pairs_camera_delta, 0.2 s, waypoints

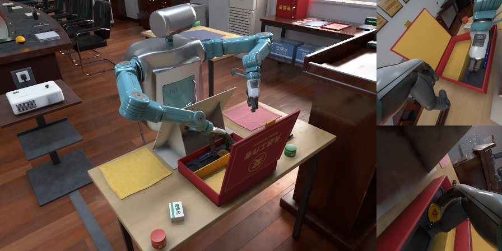R 156 115 1322, 26 93 27, 80 -36 48, 61, tips 16 10 125, 21 86 126, 4 86 125. L 291 -73 1317, 5 84 53, -5 -53 84, 19, tips 17 -23 106, 17 -70 108, 6 -44 74. Base. Camera 854, -5 -85 -53

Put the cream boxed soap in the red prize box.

R: position x=+0 y=+0 z=+0 grip=+1 thumb thumb_x=-1 thumb_y=-2 thumb_z=+0 index index_x=+0 index_y=-1 index_z=+0 middle middle_x=+0 middle_y=-1 middle_z=+0 | L: thumb thumb_x=+0 thumb_y=+0 thumb_z=+1 index index_x=+1 index_y=+0 index_z=+0 middle middle_x=+0 middle_y=+0 middle_z=+0 | base forward=+0 left=+0 turn_left=+0.0
